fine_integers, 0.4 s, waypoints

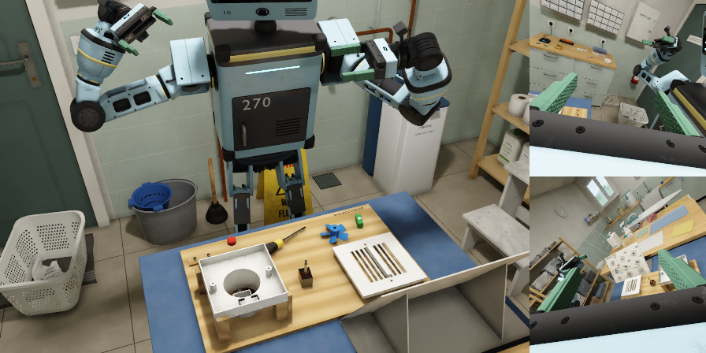R 213 -345 584, 89 44 -7, 37 -82 -44, 110. L 432 95 536, -13 -99 -7, -98 12 13, 110. Base. Camera 1446 -324 988, -79 17 -59, 23 97 -3
21325,-34492,58402,-19371,-46,-16214,11000,43207,9499,53595,12291,-12300,9800,11000,0,0,0

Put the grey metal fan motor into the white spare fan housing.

21309,-34475,58433,-19362,-55,-16216,11000,43217,9515,53620,12287,-12304,9799,11000,4594,-6743,15
